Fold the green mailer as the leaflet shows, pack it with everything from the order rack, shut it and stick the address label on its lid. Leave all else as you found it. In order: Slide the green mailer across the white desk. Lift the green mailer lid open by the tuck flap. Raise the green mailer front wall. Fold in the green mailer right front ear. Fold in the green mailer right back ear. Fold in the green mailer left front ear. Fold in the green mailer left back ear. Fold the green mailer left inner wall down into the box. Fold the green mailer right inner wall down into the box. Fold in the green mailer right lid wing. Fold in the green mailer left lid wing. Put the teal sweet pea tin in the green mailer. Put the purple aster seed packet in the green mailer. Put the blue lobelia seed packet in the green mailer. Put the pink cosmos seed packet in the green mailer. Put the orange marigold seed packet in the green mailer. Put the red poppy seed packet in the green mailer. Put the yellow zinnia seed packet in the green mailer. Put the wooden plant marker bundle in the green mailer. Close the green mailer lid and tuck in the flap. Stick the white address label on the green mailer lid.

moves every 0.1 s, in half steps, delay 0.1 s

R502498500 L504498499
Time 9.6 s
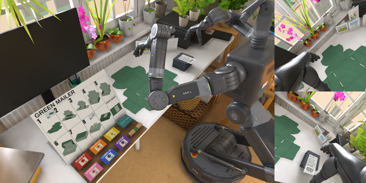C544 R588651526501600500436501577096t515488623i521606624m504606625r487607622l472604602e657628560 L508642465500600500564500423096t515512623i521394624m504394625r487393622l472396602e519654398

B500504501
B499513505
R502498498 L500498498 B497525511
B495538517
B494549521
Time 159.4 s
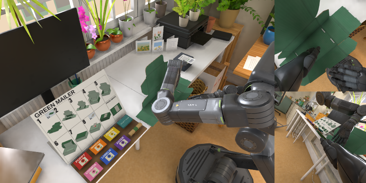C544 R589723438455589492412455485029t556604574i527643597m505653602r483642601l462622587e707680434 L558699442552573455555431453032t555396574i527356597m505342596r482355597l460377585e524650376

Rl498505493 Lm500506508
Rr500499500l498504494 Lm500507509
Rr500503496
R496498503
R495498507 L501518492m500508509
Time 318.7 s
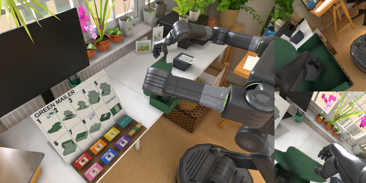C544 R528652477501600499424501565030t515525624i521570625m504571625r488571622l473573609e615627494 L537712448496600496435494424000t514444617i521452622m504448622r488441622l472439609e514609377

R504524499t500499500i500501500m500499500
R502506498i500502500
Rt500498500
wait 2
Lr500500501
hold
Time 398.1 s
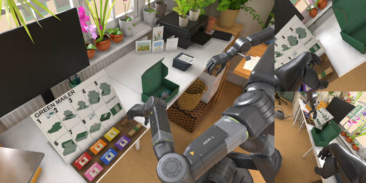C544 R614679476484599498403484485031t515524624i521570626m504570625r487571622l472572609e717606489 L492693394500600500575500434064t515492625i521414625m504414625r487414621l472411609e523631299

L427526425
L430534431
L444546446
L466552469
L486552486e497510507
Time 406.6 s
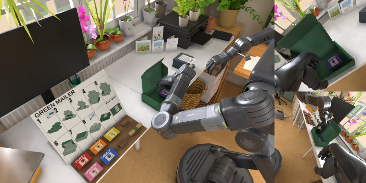C544 R614679476484599497403483485031t515524624i521570626m504570625r487571622l472572609e717606489 L536690445501600501575500433064t515493625i521414626m504414625r487413622l473415610e521656355

L431500404
L430500406e483466383
L428500409500498500500
L425500413
L423502413
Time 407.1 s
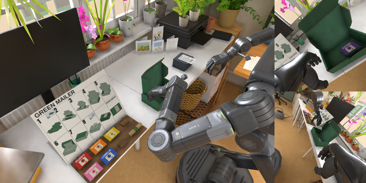C544 R614679476484599497403483485031t515524624i521570626m504570625r487571622l472572609e717605489 L520690423500600501576500434064t515493625i521414626m504414625r487413622l473415610e517649328

L423502415
L425502415
L425502417
L423502417e517436420
L422504420
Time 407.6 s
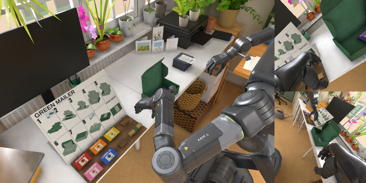C544 R614679476484599498403484485031t515524624i521570626m504570625r487571622l472572609e717605489 L503690403500600501576500435064t515493625i521414626m504414625r487413622l473415610e521636306

L420504420
L422504422
L422502420
L422506418
L422510418
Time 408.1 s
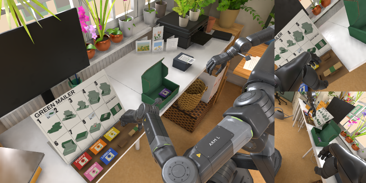C544 R614679476484599498403484485031t515524624i521570626m504570625r487571622l472572609e717605489 L486691386501600501576500435064t515493625i521414626m504414625r487413622l473415610e525626295

L422514418
L422516418
L426522421
L431534428
L446544444
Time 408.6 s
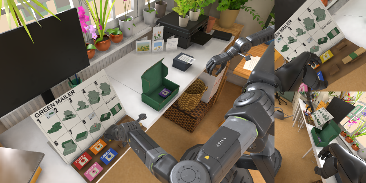C544 R614679476484599498403484485031t515524624i521570626m504570625r487571622l472572609e717605489 L466696365501600501576500435064t515493625i521414626m504414625r487413622l473415610e528620290

L466552467
L486550486
L497546496
L502532500
L502518502
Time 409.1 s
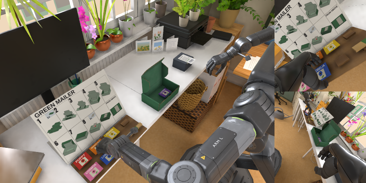C544 R614679476484599498403484485031t515524624i521570626m504570625r487571622l472572609e717605489 L460706358501600501576500435064t515493625i521414626m504414625r487413622l473415610e527624292

hold
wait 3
L500498502
L501498504
hold
L501498504
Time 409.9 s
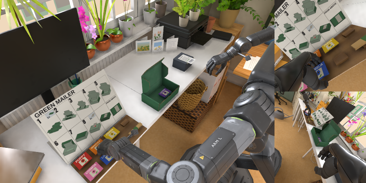C544 R614679476484599498403484485031t515524624i521570626m504570625r487571622l472572609e717605489 L460708359500600501576500435064t515493625i521414626m504414625r487413622l473415610e527625292

hold
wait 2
L498496500t500495500i500505500m500505500r500505500l499499499
L496494499498502500500l499499499
Li500505500m500505500r500505500l499499499
L498498498498500500500t500496500i500505500m500505500r500505500l499497498
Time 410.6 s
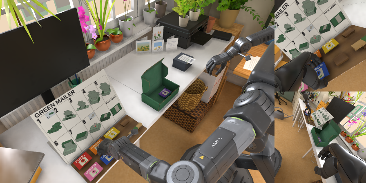C544 R614679476484599498403484485031t515524624i521570626m504570625r487571622l472572609e717605489 L460708358500600500575500434055t515488625i521418626m504418625r487418622l473417611e527625292

Lt500496500i500505500m500505500r500505500l499497498
Lt500496500i500505500m500505500r500505500l499496498
L500498502t500501500i500505500m500505500r500505500l499492498
Lt500496500i500502500m500501500r500505500
Lt500489498i500503499m500500499r500503500
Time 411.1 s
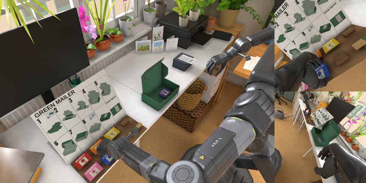C544 R614679476484599498403484485031t515524624i521570626m504570625r487571622l472572609e717605489 L460708358500600500576500434049t515488625i521424626m504424626r487425622l472412610e527625292

L500488502t501482498i500504499m500501499
L500470502t500484498i500506499
L503446508t500485498i500509499m500505499r501503499
L513430516
L530428536
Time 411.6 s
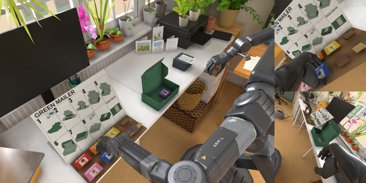C544 R614679476484599498403484485031t515524624i521570626m504570625r487571622l472572609e717605489 L460701359500600500575500434047t516484624i521423625m504423625r487424622l472410609e527623291

L550440557
L567458574
L574476581
L577486585
L579492584
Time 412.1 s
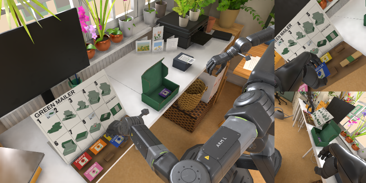C544 R614679476484599498403484485031t515524624i521570626m504570625r487571622l472572609e717605489 L476690375500600500576500435047t516484624i521423625m504423625r488425622l472410609e527622291

L579492586502502500500e479530532
L579494584
L581494586
L581494584
L577494585
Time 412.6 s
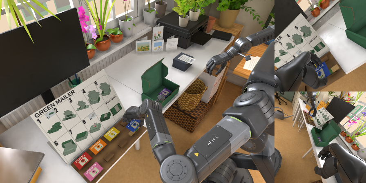C544 R614679476484599498403484485031t515524624i521570626m504570625r487571622l472572609e717606489 L495689395500600501575500434047t516484624i521423625m504423625r488425622l472410609e522631301

L575496585500502500500
L575500587t499486498r500502500
L577502585e483554592
L577502585
L575500585
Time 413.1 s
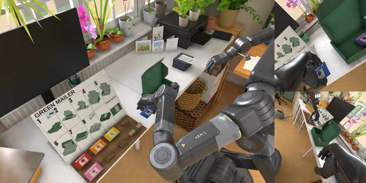C544 R614679476484599498403484485031t515524624i521570626m504570625r487571622l472572609e717606489 L511689414500600501575501433047t515484624i521423625m504423625r488425622l472410609e518642316

L575502587500502498500
L574502589
L570500590e509534616
L567500588
L563502589500500502500
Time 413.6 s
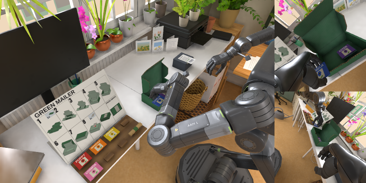C544 R614680476484599498403484485031t515524624i521570626m504570625r487571622l472572609e717606489 L530689437501600500574500433047t515484624i521423625m504423625r488425622l472410609e519654348

L562504591
L552506597e532510610
L541510601
L522520598
L506538586
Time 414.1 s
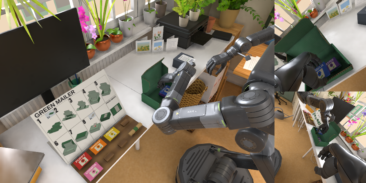C544 R615680477484599498403484485031t515524624i521570626m504570625r487571622l472572609e717606489 L541692460500600500574500433046t515484624i521423625m504423625r488425622l472410609e527657373

L493550558
L491560530
L493558507
L496550499e509514494
L498534498
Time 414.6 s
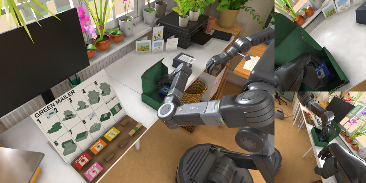C544 R614679476484599498403484485031t515524624i521570626m504570625r487571622l472572609e717606489 L540704468500600500574500433046t515484624i521423625m504423625r488425622l472410609e532661377

L498518498
hold
hold
hold
hold
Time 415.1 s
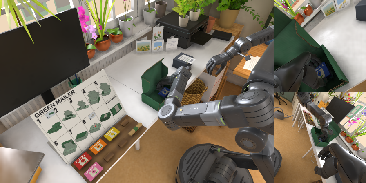C544 R615680476484599497403484485031t515524624i521570626m504570625r487571622l472572609e717606489 L540707468500600500574501433046t515484624i521423625m504423625r488425622l472410609e532661376

hold
L497498496
hold
hold
L500500498
hold
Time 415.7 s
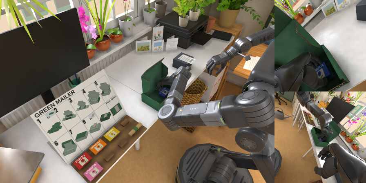C544 R615680476484599497403484485031t515524624i521570626m504570625r487571622l472572609e717606489 L540707468500600500574501433046t515484624i521423625m504423625r488425622l472410609e532661376

hold
Lt500493499i500504499m500502499r500501500
Lt500499500i500501500m500501500r500501500
Lt500501500i500499500m500499500r500499500l500499500
Lt500501500i500498500m500498500r500498500l500498499
Lt500501500i500497500m500497500r500497500l500497499
